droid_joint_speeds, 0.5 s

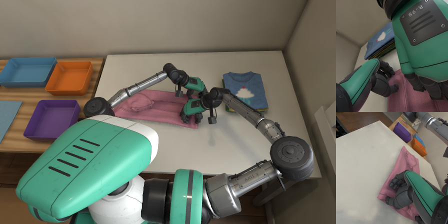R joints -19 120 34 112 143 -52 -65, 492 -188 798, 0 0 -100, 7 100 0, 29, tips 15 24 125, 21 68 125, 4 68 125, -12 68 122, -28 70 109. L joints 111 -7 -85 49 101 -59 -25, 619 -201 798, 1 0 -100, -23 97 -1, 28, tips 15 -25 125, 21 -69 125, 4 -68 125, -12 -68 122, -28 -70 109. Torso joints 82. Base. Camera -1 -221 1642, 53 15 -84, 13 -99 -9

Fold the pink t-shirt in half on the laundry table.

[-0.03, 0.05, 0.03, 0.01, 0.02, 0.04, 0.03, 0.87, -0.001, 0.011, 0.000, 0.000, -0.015, 0.000, 0.000, -0.016, 0.000, 0.000, -0.017, 0.000, 0.001, -0.014, 0.000, 0.00, 0.08, 0.00, 0.12, -0.02, 0.00, 0.04, 0.90, 0.000, -0.015, 0.000, 0.000, 0.017, 0.000, 0.000, 0.016, 0.000, 0.000, 0.017, 0.000, 0.000, 0.017, 0.000, 0.000, 0.000, 0.000, 0.000]
